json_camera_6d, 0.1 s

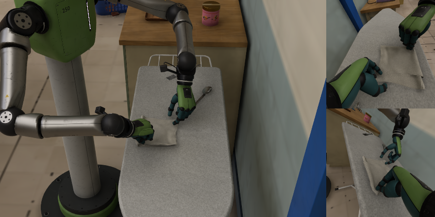R -78 115 1511, 7 66 75, 73 -55 41, 0, tips 7 47 122, 18 42 123, 7 45 62, -10 43 56, -22 42 51. L 37 36 1604, -41 71 58, -38 -71 60, 17, tips 15 -24 124, 15 -69 125, 7 -43 74, -10 -40 66, -21 -39 60. Camera 1924, -1 -78 -62
{"right": {"position": [-0.078, 0.115, 1.511], "rotation": [-0.677, -0.522, 0.519, 0.733, -0.545, 0.407], "gripper": 0.000, "thumb": [0.007, 0.047, 0.122], "index": [0.018, 0.042, 0.123], "middle": [0.007, 0.045, 0.062], "ring": [-0.010, 0.043, 0.056], "little": [-0.022, 0.042, 0.051]}, "left": {"position": [0.037, 0.036, 1.604], "rotation": [-0.829, -0.022, -0.559, -0.384, -0.706, 0.596], "gripper": 0.017, "thumb": [0.015, -0.024, 0.124], "index": [0.015, -0.069, 0.125], "middle": [0.007, -0.043, 0.074], "ring": [-0.010, -0.040, 0.066], "little": [-0.021, -0.039, 0.060]}}

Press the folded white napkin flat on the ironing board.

{"right": {"position": [-0.078, 0.115, 1.511], "rotation": [-0.677, -0.522, 0.519, 0.733, -0.545, 0.407], "gripper": 0.000, "thumb": [0.016, 0.059, 0.118], "index": [0.021, 0.031, 0.117], "middle": [0.007, 0.045, 0.062], "ring": [-0.011, 0.043, 0.056], "little": [-0.022, 0.042, 0.052]}, "left": {"position": [0.039, 0.035, 1.607], "rotation": [-0.829, -0.021, -0.560, -0.383, -0.708, 0.594], "gripper": 0.018, "thumb": [0.015, -0.024, 0.124], "index": [0.015, -0.069, 0.125], "middle": [0.006, -0.043, 0.074], "ring": [-0.010, -0.040, 0.066], "little": [-0.021, -0.039, 0.060]}}
